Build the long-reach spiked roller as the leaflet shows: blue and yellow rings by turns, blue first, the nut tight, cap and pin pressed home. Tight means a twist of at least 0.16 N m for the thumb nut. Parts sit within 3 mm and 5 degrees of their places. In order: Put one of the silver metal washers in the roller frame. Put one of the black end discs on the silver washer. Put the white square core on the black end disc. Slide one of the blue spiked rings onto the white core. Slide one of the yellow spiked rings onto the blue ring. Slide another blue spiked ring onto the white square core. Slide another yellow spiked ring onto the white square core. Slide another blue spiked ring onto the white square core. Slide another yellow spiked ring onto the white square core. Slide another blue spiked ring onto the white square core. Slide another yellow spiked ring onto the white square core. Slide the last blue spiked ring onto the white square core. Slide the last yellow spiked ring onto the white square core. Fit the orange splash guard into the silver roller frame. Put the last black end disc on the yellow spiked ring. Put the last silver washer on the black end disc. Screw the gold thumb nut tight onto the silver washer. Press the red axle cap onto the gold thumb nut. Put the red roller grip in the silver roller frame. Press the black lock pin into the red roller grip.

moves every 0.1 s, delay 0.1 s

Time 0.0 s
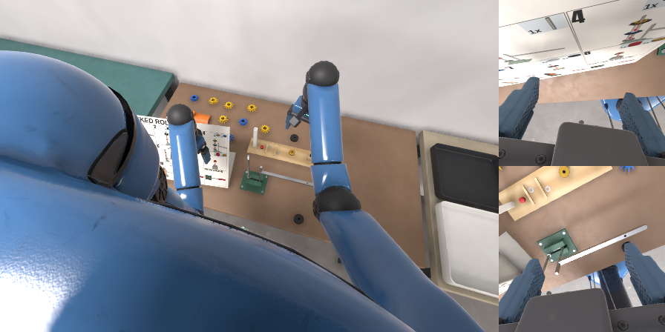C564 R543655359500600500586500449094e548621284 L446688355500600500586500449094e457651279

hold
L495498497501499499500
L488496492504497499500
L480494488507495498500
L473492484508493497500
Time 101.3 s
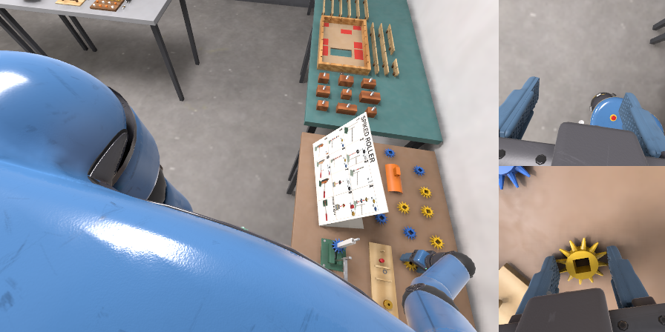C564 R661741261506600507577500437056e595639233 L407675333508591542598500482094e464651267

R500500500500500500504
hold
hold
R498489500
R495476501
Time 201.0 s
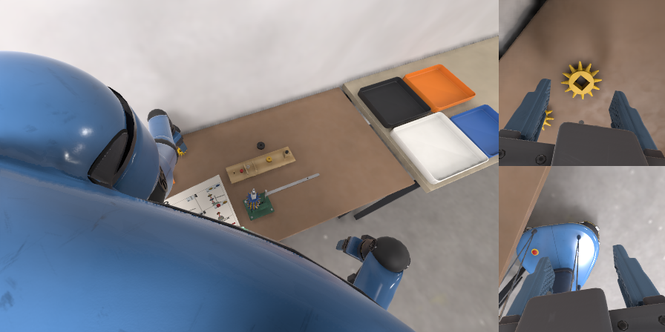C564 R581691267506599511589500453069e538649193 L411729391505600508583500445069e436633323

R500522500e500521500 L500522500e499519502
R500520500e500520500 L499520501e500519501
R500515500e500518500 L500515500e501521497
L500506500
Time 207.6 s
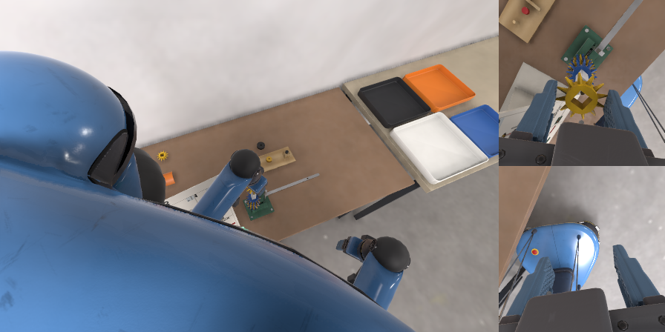C564 R581691267506599511589500453069e538648193 L502678318511598513576500435055e445649256

L500506500
L500507500499500501500
L500510500498500502500
L500514501497500502500
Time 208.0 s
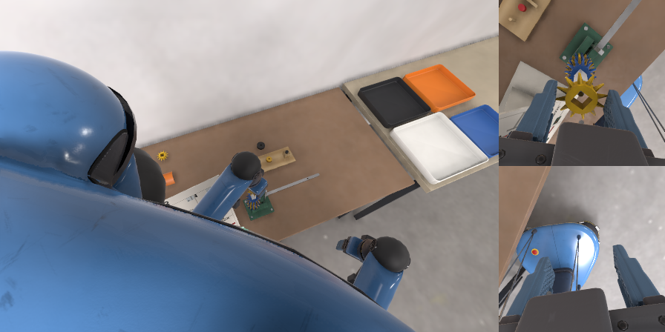C564 R581691267506599511589500453069e538648193 L502682318510599512576500435055e445649256

L500517500497500502500
L500517500497500502500
L500513500498500502500
L500509500499500502500
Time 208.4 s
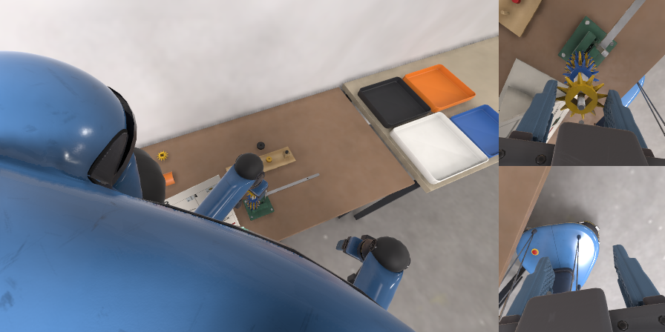C564 R581691267506599511589500453069e538648193 L502689318506600507576500435055e446650257

L500506499
hold
L499501500
hold
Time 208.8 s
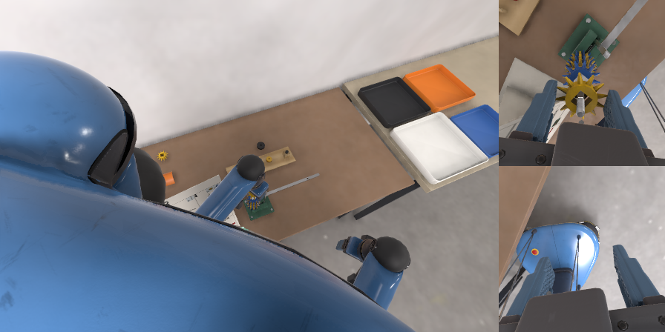C564 R581691267506599511589500453069e538648193 L502691318505600507576500435055e446650257

L500500500
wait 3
L500500500
L500501500
L500502500
hold
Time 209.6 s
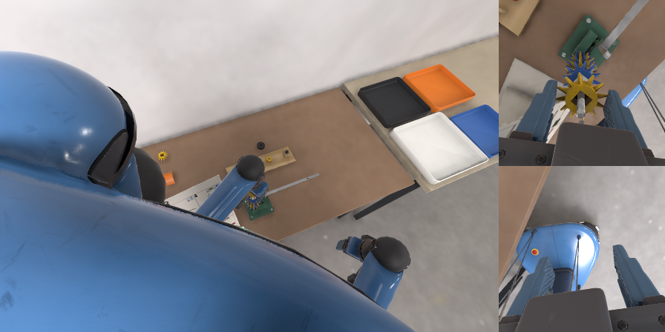C564 R581691267506599511589500453069e538648193 L502691318505600507576500435055e446650257

L500502500
hold
L500500500
hold
hold
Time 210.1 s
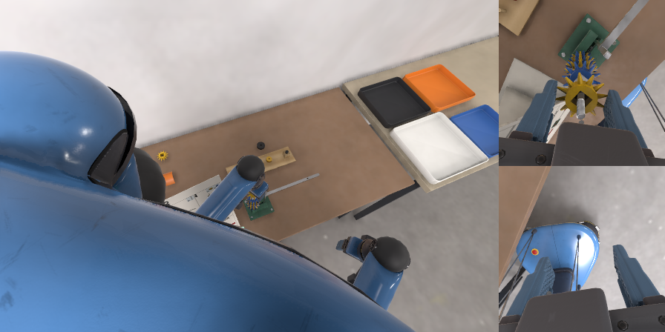C564 R581691267506599511589500453069e538648193 L502691318505600507576500435055e445650257

hold
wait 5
L500500499
hold
L500501500
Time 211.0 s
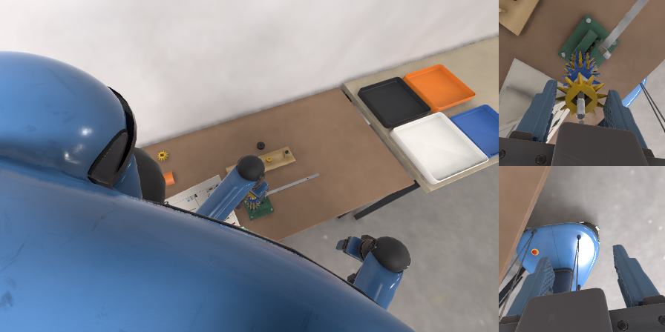C564 R581691267506599511589500453069e538648193 L502691318505600507576500435055e445650257

L500502500
L500502500
L500503500
L500504500
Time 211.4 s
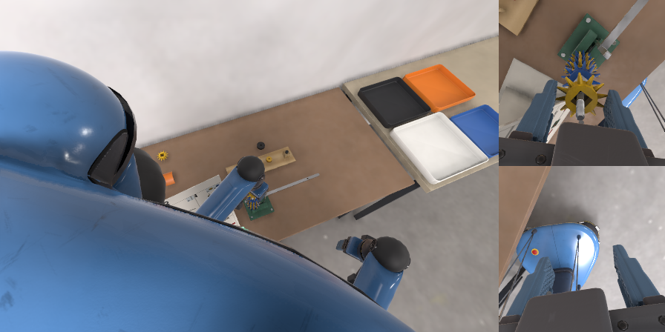C564 R581691267506599511589500453069e538648193 L502692318505600507576500435055e445650257

L500504500
L500504500
L500505500
L500506500
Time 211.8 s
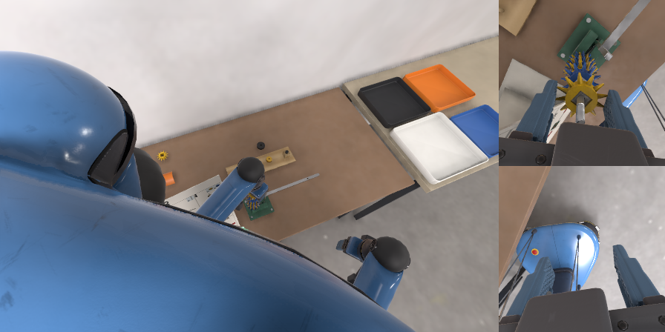C564 R581691267506599511589500453069e538648193 L503694318505600507576500435055e445649257

L500505500
L500505500
L500505500
L500505500
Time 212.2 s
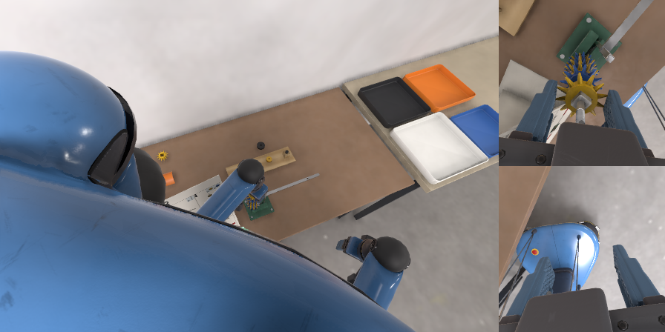C564 R581691267506599511589500453069e538648193 L502697318505600507576500435055e445649256

L500505500
L500505500
L500505500
L500506500
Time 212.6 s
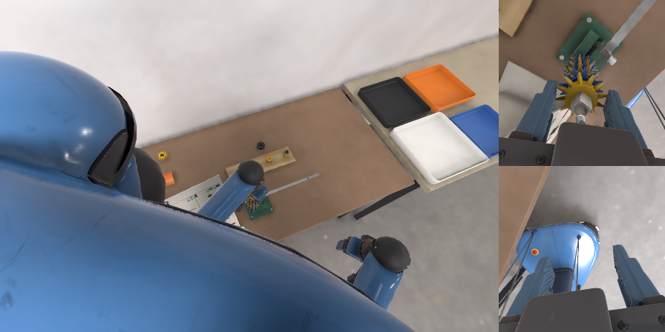C564 R581691267506599511589500453069e538648193 L502699318505600507576500435055e444649256

L500505500
L500502500
hold
hold
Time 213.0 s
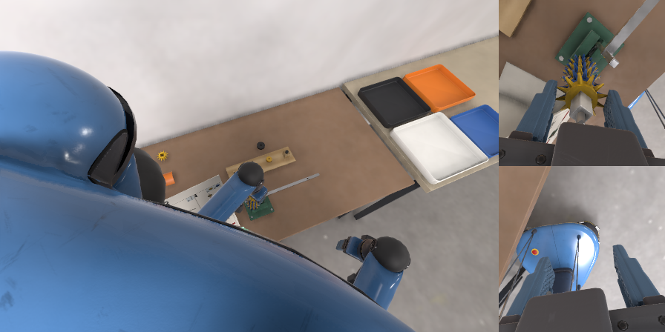C564 R581691267506599511589500453069e538648193 L502701318505600507576500435055e444649256

L500500500499500500514
hold
hold
hold
hold
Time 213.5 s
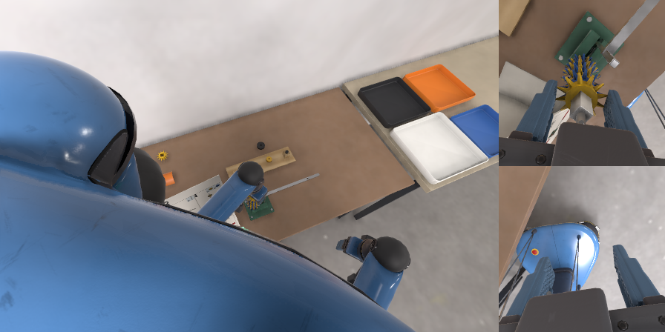C564 R581691267506599511589500453069e538648193 L502701318505600506576500435065e445649256

hold
hold
hold
L505491506
L510482514
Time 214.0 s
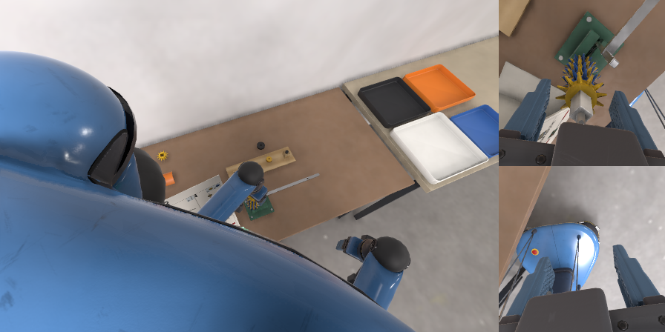C564 R581691267506599511589500453069e538648193 L503699319506600506576500435069e446650257

L507478521501498499500
L501477526501496499500
L487480529501493500500
L474484530501490499500
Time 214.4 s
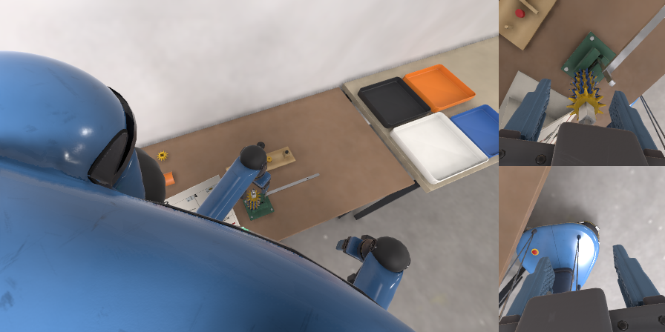C564 R581691267506599511589500453069e537648192 L503690330506599508580500440069e452651263

L468486531502488499500
L467486531502488499500
L466487529502488500500
L465489527502488500500
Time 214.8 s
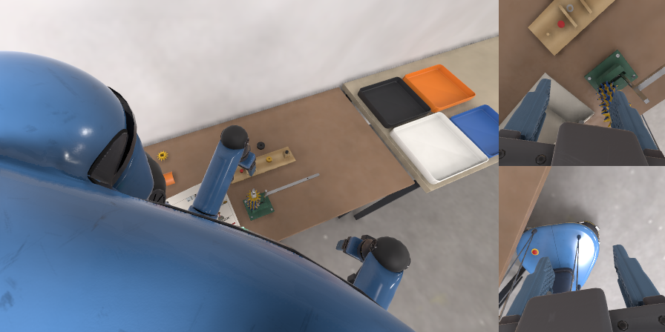C564 R581691267506599511589500453069e538648193 L488684343507599511589499455069e457652266

L461492521501487500500
L457495515501486501500
L455497512501485501500
L454498510500485501500
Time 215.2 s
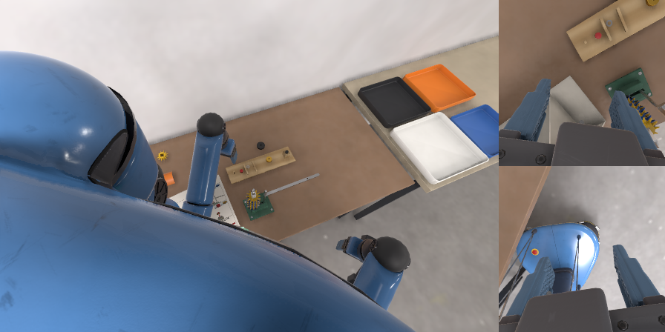C564 R581691267506599511589500453069e538648192 L470681351504599514597499475069e458652269

L454498510500486501500
L455498510500486501500
L455498510500486500500
L454499510500486500500
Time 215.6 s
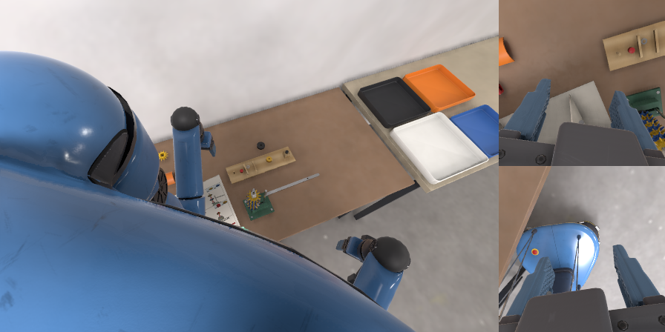C564 R581691267506599511589500453069e538648193 L450680355502599514600499496069e458652274

L454499511500485501500
L454499509500485501500
L454501505500486501500
L455504500499486501500
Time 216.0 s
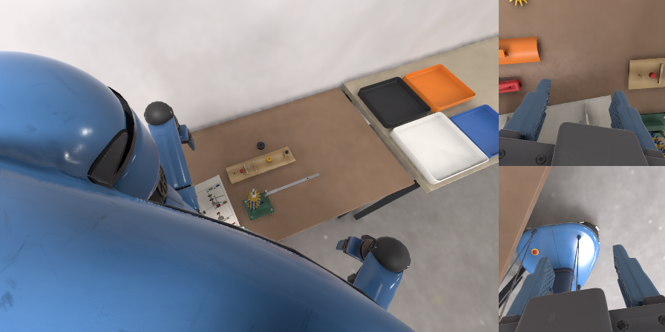C564 R581691267506599511589500453069e538648193 L429680359498599514598499518069e455651281

L455507494499487500500
L455509490499487500500
L455509489499487500500
L455508489499487500500
